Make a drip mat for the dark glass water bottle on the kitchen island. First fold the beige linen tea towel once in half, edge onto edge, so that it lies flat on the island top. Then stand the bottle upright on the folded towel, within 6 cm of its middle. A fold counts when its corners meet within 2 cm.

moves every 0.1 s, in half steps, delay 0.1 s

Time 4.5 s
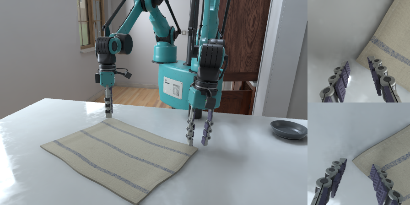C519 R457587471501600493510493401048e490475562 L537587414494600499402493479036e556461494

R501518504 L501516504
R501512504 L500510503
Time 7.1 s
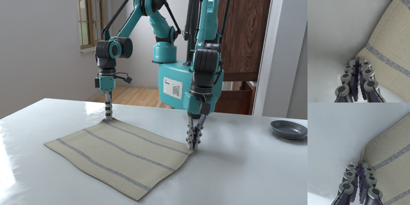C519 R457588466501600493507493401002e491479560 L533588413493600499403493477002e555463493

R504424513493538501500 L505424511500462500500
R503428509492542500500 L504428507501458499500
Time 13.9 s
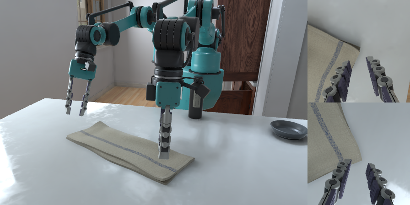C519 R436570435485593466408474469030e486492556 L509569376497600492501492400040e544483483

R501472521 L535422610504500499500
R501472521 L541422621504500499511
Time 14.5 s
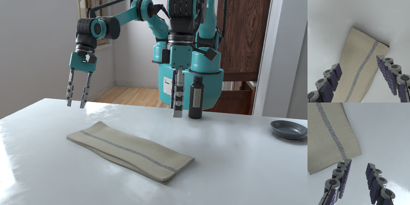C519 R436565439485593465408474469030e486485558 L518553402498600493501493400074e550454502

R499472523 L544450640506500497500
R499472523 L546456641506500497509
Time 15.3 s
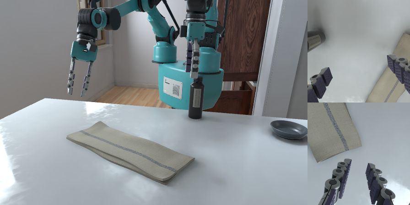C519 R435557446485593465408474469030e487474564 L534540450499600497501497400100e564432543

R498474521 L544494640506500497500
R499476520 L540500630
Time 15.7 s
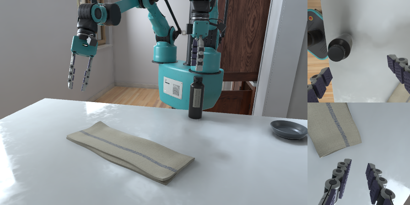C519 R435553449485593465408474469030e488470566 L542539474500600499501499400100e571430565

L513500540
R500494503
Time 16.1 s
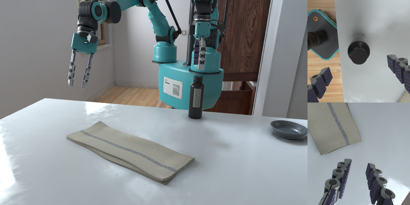C519 R434551451485593465408474469030e488469567 L545540483500600499501499400100e573431574

hold
L503498506
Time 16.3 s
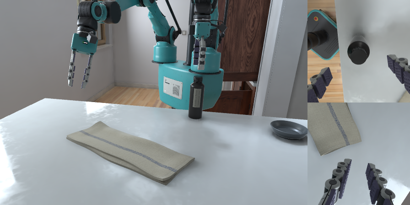C519 R434551450485593466408474469030e488469567 L545540483500600500501500400100e573431574

L501512504
L500530503
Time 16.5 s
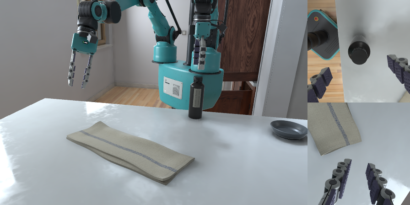C519 R434551451485593465408474469030e488469567 L546540483500600500501500400100e573431574

L501560501
L501586501
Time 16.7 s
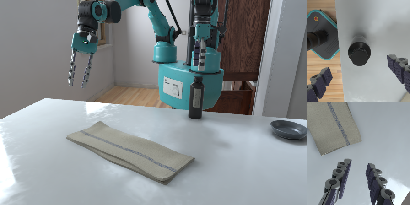C519 R434551451485593465408474469030e488469567 L546542483500600500501500400100e573431572

L503602503
L503606503
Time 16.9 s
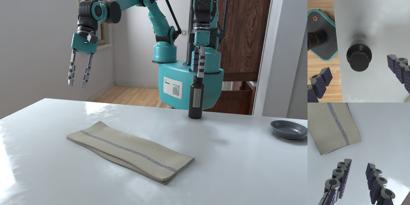C519 R434551451485593465408474469030e488469567 L546549483500600500501500400100e571430566

L501594504
L501578504
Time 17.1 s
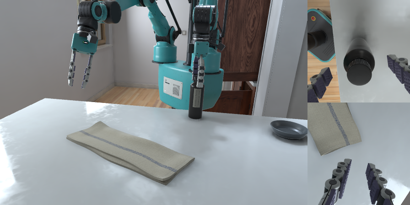C519 R434551451485593465408474469030e488469567 L546559483500600500501500400100e568430556

L501554504
L501534504
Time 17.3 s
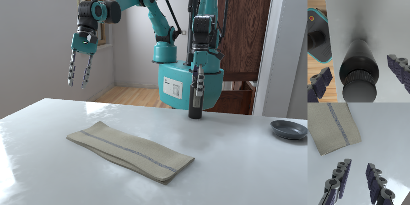C519 R434551450485593465408474469030e488469567 L546567483500600500501500400100e565431546

hold
hold
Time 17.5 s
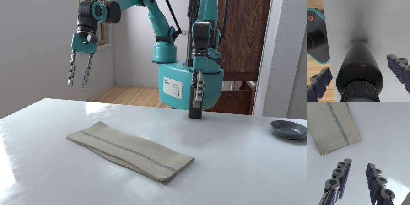C519 R434551450485593465408474469030e488468567 L546572483500600500501500400100e563433540

L500498503
L500498503500500500460
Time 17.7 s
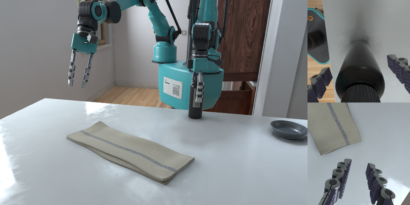C519 R434551451485593465408474469030e488468567 L546572483500600500501500400100e563433540

L500498503500500500460
L500496503500500500460
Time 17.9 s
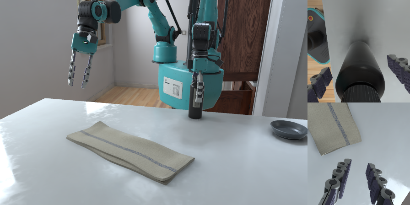C519 R434551451485593465408474469030e488469567 L546572483500600500501500400100e563433539

hold
L500496503500500500460
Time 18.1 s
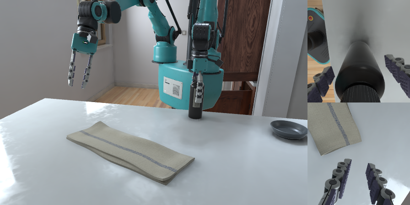C519 R434551451485593465408474469030e488469567 L546572483500600500501500400083e563433539

L501496504500500500482
hold
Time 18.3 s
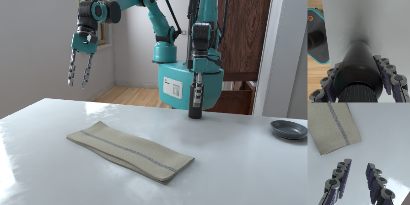C519 R434551451485593465408474469030e488469567 L546572483500600500501500400057e563433540

hold
hold
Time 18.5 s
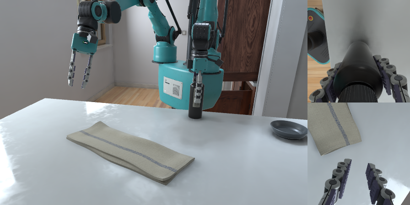C519 R434551451485593465408474469030e488469567 L546572483500600500501500400056e563433540

hold
hold
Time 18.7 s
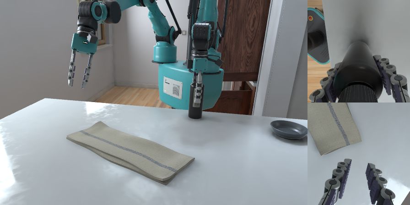C519 R434551451485593465408474469030e488469567 L546572483500600500501500400056e563433540

L501486504
L501474504
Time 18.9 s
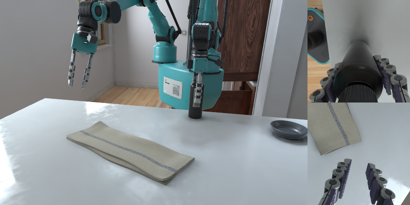C519 R434551451485593465408474469030e488469567 L546572483500600500501500400056e563433540

L500452503
L500438503
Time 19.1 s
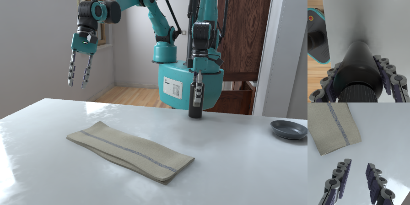C519 R434551450485593466408474469030e488469567 L546571483500600500501500400056e564432541

L501438504
L501450504
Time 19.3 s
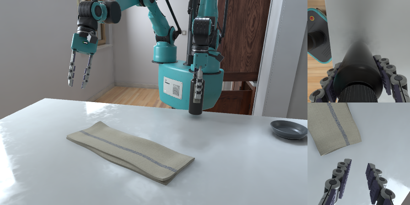C519 R434551450485593466408474469030e488468567 L546566483500600500501500400056e565431548

L500470503
hold
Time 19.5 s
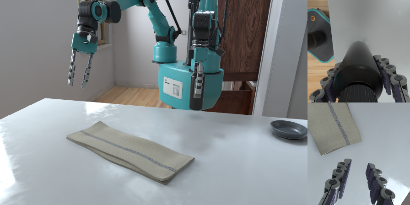C519 R434551451485593465408474469030e488469567 L546561483500600500501500400056e567430553

hold
hold
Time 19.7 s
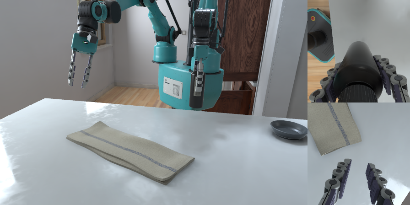C519 R434551451485593465408474469030e488469567 L546560483500600500501500400056e568430555

L501494504
hold
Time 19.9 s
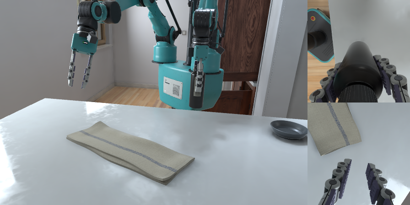C519 R434551450485593466408474469030e488469567 L546560483500600500501500400056e568430555

hold
hold
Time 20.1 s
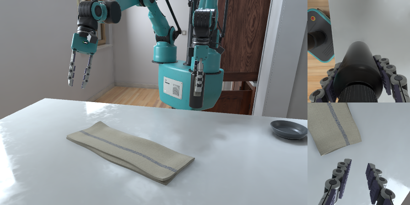C519 R434551451485593465408474469030e488469567 L546560483500600500501500400056e568430555

L503496503
hold
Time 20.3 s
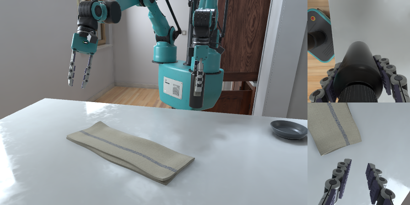C519 R434551451485593465408474469030e488469567 L546560483500600500501500400056e568430555

hold
hold
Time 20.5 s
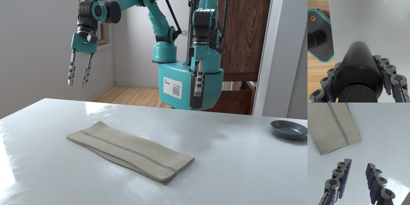C519 R434551450485593465408474469030e488469567 L546560483500600500501500400056e568430555

L489494491
L475492477
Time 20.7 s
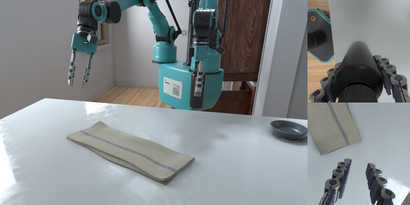C519 R434551451485593465408474469030e488469567 L546560483500600500501500400056e568430555

L452492452
L432492432
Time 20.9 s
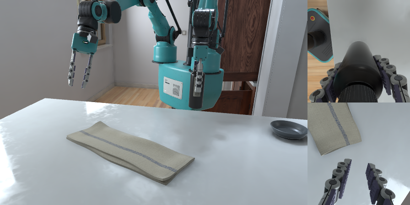C519 R435551451485593465408474469030e488469567 L544560481500600500501500400056e567430553

L417494416
L410494409
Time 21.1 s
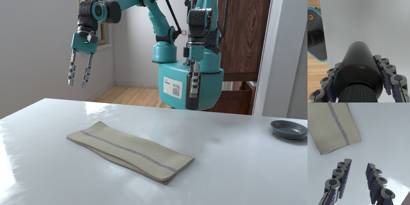C519 R435551451485593465408474469030e488469567 L539560476500600500501500400056e565431547

L408494406
L408492406
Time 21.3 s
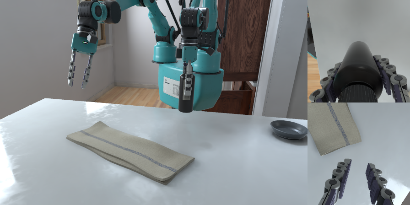C519 R434551450485593465408474469030e488469567 L531560467501600500501500400056e561433540

L409492404
L408492406
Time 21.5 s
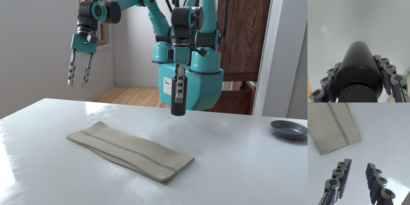C519 R434551450485593465408474469030e488468568 L521560457501600500501500400056e554437530

L409492404
L406492404
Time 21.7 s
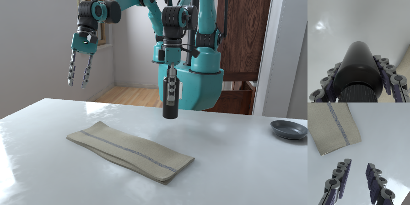C519 R434551451485593465408474469030e488468568 L515560450501600501501501400056e552439526

L408492403
L406492404
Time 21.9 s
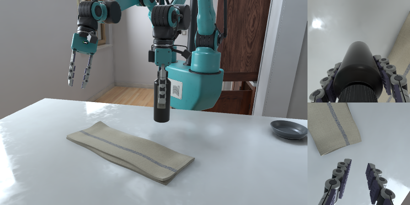C519 R434551451485593465408474469030e488468568 L506560442501600501501501400056e548443520

L408492406
L409492407
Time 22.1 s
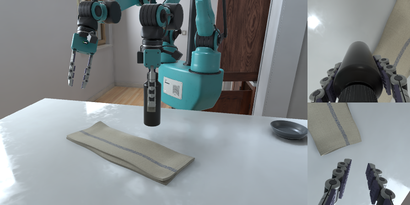C519 R434551450485593465408474469030e488468568 L496560431501600501501501400056e541451511

L415498410
L424506420
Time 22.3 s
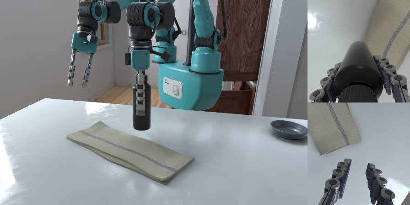C519 R434551450485593465408474469030e488468568 L490560425501600501501501400056e539454508

L444522441
L463536464
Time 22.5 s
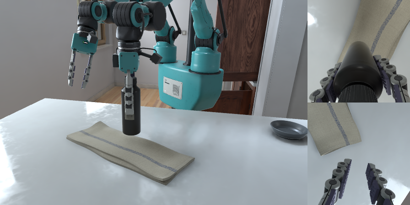C519 R434551450485593465408474469030e488468568 L482560417501600501501501400056e534461503

L482542484
L494540497
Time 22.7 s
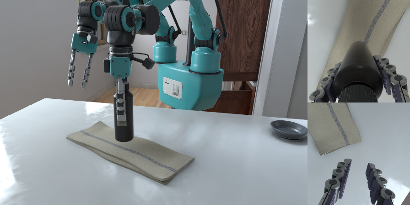C519 R434551450485593465408474469030e488468568 L478564413500600500501500400056e531467499

L501528501
L501516501
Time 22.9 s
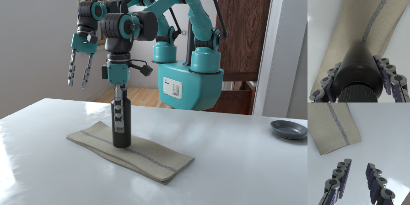C519 R434551450485593465408474469030e488468568 L477568412500600500501500400056e530469498

L501504501
hold
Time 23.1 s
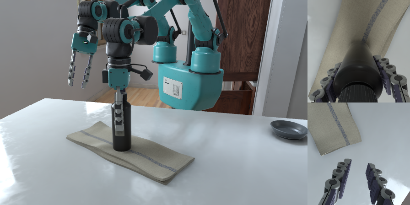C519 R434551451485593465408474469030e488468568 L477570412500600500501500400056e530471497

hold
L500502503500500500512
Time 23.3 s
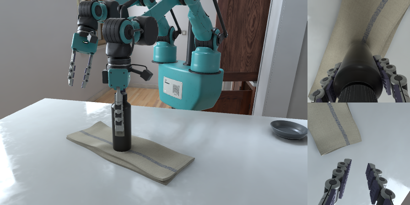C519 R434551451485593465408474469030e488468568 L477570412500600500501500400056e530471497

hold
hold
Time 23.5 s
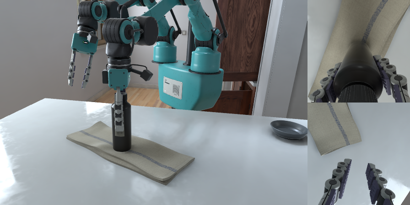C519 R434551451485593465408474469030e488468568 L477570412500600500501500400056e530471497

hold
hold
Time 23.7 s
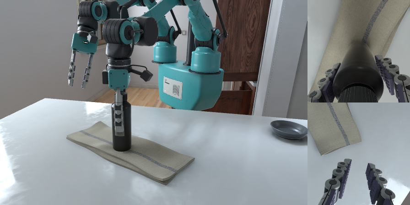C519 R434551450485593465408474469030e488468568 L477571412500600500501500400068e530471497

hold
L501494504500500500528
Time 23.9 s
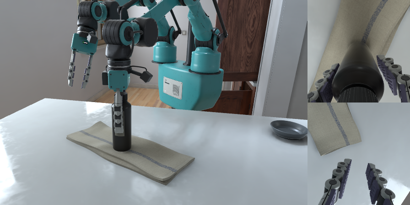C519 R434551450485593466408474469030e488468568 L477571411500600500501500400069e530471497

hold
hold
